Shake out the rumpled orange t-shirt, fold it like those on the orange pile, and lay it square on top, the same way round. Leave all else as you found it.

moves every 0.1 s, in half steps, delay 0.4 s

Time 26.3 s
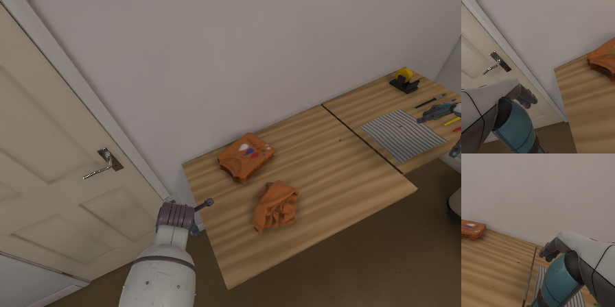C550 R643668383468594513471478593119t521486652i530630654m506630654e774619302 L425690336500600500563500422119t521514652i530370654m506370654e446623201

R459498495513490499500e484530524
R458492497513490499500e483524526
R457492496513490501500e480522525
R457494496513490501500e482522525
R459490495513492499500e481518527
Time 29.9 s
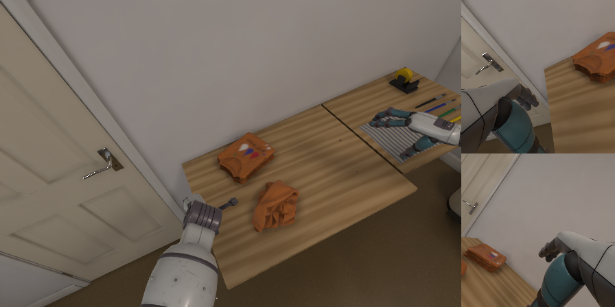C550 R601659378461582542444443560119t521486652i530630654m506630654e753639330 L443695338500600500563500422106t522504654i530380655m506377654e446625202

L576520502
L573518505
L567518506
L560518504e501516530
L553516504e502518525
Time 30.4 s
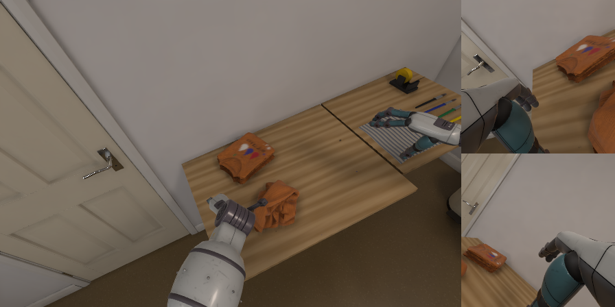C550 R601658378461582542444443560119t521486652i530630654m506630654e753639330 L463700339500600500562500422104t522504654i530381655m506379654e446630206

L547510505e503520523
L536508503e503516518
L526506500
hold
L504502500
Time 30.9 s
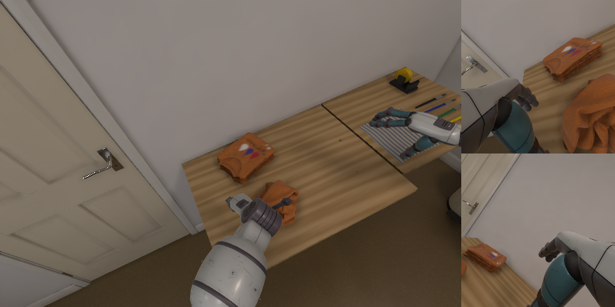C550 R601658378461582542444443560119t521486652i530630654m506630654e753639330 L480704340500600500562500422106t522505654i530380655m506379654e446636214

L500500500
hold
L500502500
L503510501
L503522503
L505536507
L504544509500502500500
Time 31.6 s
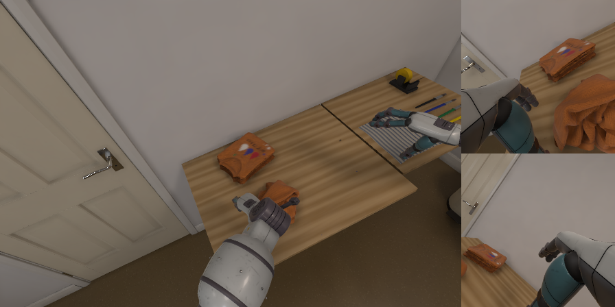C550 R601658378461582542444443560119t521486652i530630654m506630654e753639330 L484705340500600500562500422106t522505654i530380655m506379654e447638217

L504550509
L503554507
L507554508
L510550509
L509540507e504516516
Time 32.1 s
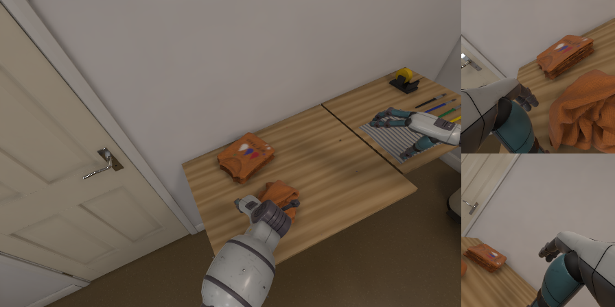C550 R601659378461582542444443560119t521486652i530630654m506630654e753639330 L485712341500600500562500421106t522505654i530380655m506379654e448642218

L507526506
L501512504
hold
hold
hold
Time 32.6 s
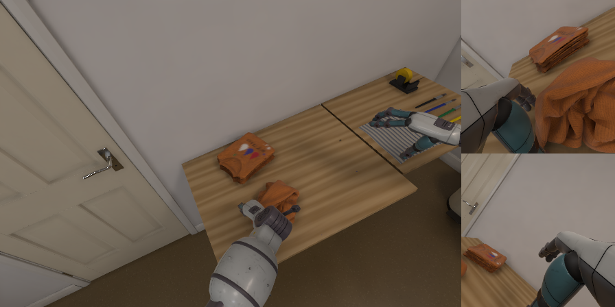C550 R601659378461582542444443560119t521486652i530630654m506630654e753639330 L487725344500600500561500421106t522505654i530379655m506379654e449648222

R500500500 Lt500499500i500502500m500502500
Lt500496500i500505500m500505500
Li500505500m500505500
Lt500496500i500505500m500505500
Lt500497500i500505500m500505500
Lt500497500i500505500m500505500
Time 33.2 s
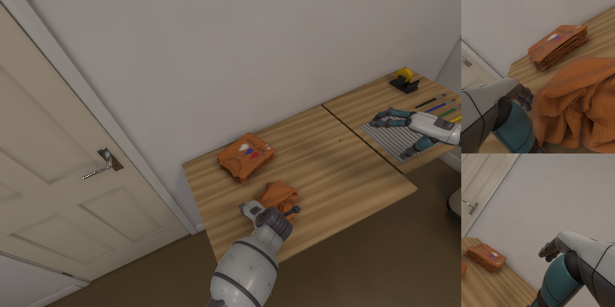C550 R601658378461582542444443560119t521486652i530630654m506630654e753639330 L487727344500600500561500421104t522505654i530381655m506380654e449649222

Lt500497500i500505500m500505500
Lt500497500i500505500m500505500
Lt500497500i500505500m500505500
Lt500497499i500505500m500505500
Lt500497499i500505500m500505500
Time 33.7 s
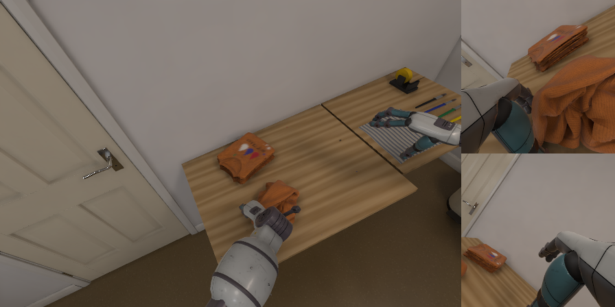C550 R601658378461582542444443560119t521486652i530630654m506630654e753639330 L487727344500600500561500421090t522499654i530389654m506388654e449649222

Lt499496500i500505500m500505500
Lt499494500i500505500m500505500
Lt500494500i500505500m500505500
Lt500495500i500505500m500505500
Lt500495500i500505500m500505500
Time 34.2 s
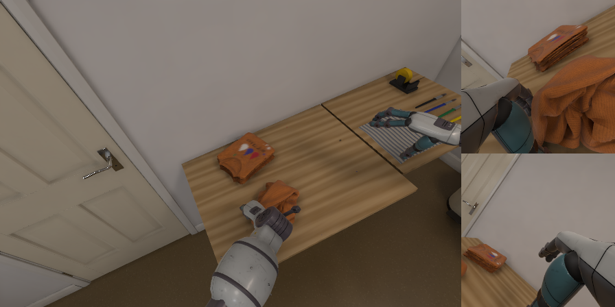C550 R601658378461582542444443560119t521486652i530630654m506630654e753639330 L487727344500600500561500421078t522494653i530396654m506395654e449649222

Lt500495500i500505500m500505500
Lt500495500i500505500m500505500
Lt500495500i500505500m500505500
Lt500495500i500505500m500505500
Lt500495500i500505500m500505500
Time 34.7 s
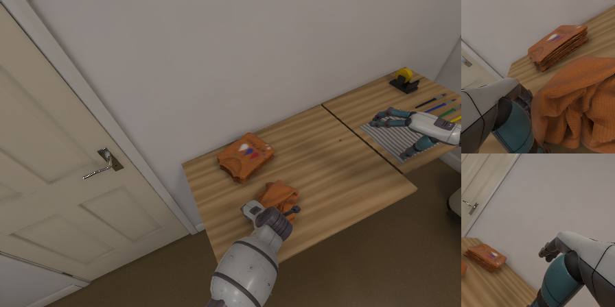C550 R601658378461582542444443560119t521486652i530630654m506630654e753639330 L487727344500600500561500421063t521486653i529404655m506403654e449649222

Lt500495500i500505500m500505500
Lt500496500i500505500m500505500
Lt500496500i500505500m500505500
Lt500495500i500505500m500505500
Lt500495500i500505500m500505500
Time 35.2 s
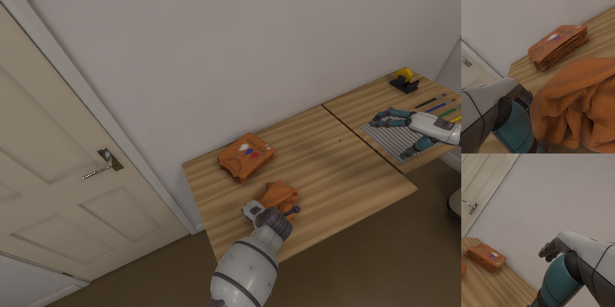C550 R601658378461582542444443560119t521486652i530630654m506630654e753639330 L487727344500600500561500421048t521479653i529411655m506411654e449649222

Lt500495500i500505500m500505500
Lt500495500i500505500m500505500
Lt500495500i500505500m500505500
Lt500495500i500505500m499505500
Lt500495500i500505500m499505500
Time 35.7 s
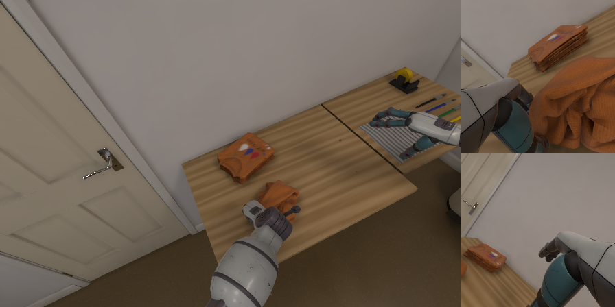C550 R601658378461582542444443560119t521486652i530630654m506630654e753639330 L487727344500600500561500421034t522472653i529419655m506418654e449649222

Lt500495500i500505500m500505500
Lt500495500i500506500m500505500
Lt500495500i500506500m500505500
Lt499495500i500506500m500505500
Lt499495500i500506500m500505500
